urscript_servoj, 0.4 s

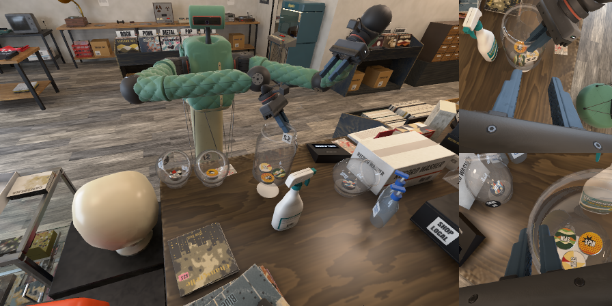R joints 100 23 -85 89 -101 62 35, 926 107 296, 51 43 -75, 59 -81 -6, 10. L joints 89 36 -43 75 -75 102 -40, 895 246 470, 9 -66 -75, -100 -8 -5, 34. Torso joints 734. Camera 1498 -296 717, -74 23 -63, 29 96 1
servoj([1.7430, 0.4045, -1.4754, 1.5473, -1.7644, 1.0818, 0.6126]) # right
rq_move(231) # right
servoj([1.5462, 0.6319, -0.7497, 1.3059, -1.3156, 1.7772, -0.6976]) # left
rq_move(177) # left
set_torso([0.734])

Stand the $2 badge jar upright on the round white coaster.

servoj([1.7156, 0.4127, -1.5120, 1.5729, -1.8057, 1.0473, 0.6363]) # right
rq_move(255) # right
servoj([1.5442, 0.6337, -0.7491, 1.3089, -1.3154, 1.7762, -0.6971]) # left
set_torso([0.735])
